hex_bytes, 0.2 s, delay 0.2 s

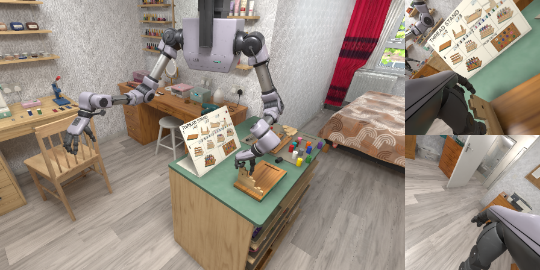R -562 550 848, 0 100 0, -39 0 -92, 96, tips 15 -12 123, 26 105 124, 5 106 125, -16 106 122, -40 102 103. L 211 655 809, -3 99 -11, 81 -4 -58, 42, tips 15 -8 125, 24 -85 126, 5 -44 72, -11 -41 64, -27 -38 58. Base. Camera 1510, 1 49 87, 100 -2 0

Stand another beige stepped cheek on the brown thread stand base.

8008008008008008000008008008008008008008008008008008008008008008007F78037AD800800800903800800800800800800800800800800800800800800800800800800
